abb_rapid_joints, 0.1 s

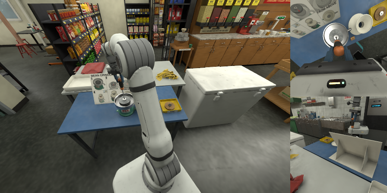R joints 0 25 83 -7 74 -137, 620 -23 1142, -2 -12 -99, -65 -75 10, 32. Torso joints 522. Camera -4 110 1558, 64 -35 -68, -48 -88 0
MoveAbsJ [-0.3,24.5,83.1,-7.1,73.5,-136.7], vmax, fine, tool0;
g_MoveTo 31.6;
Set_torso [521.6];

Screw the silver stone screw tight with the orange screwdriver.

MoveAbsJ [-0.1,26.0,81.1,-6.3,76.1,-118.8], vmax, fine, tool0;
g_MoveTo 23.0;
